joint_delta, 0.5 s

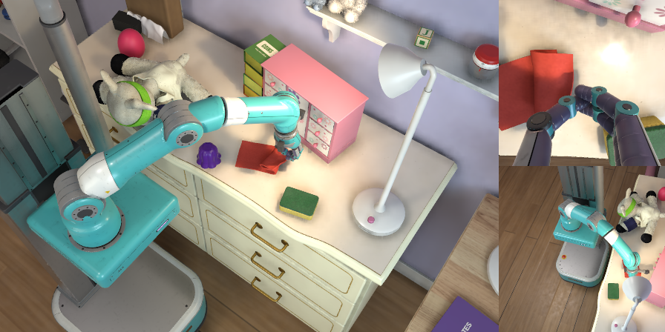R joints -60 56 56 -16 70 30, 331 481 859, 3 15 -99, 99 14 5, 0, tips 0 1 118, 10 0 119, -10 1 120. Torso joints 500. Camera 758 -256 2062, -34 44 -83, 80 60 -1

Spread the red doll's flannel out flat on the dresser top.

R500500500499500500524t500479504i500519503m500518503
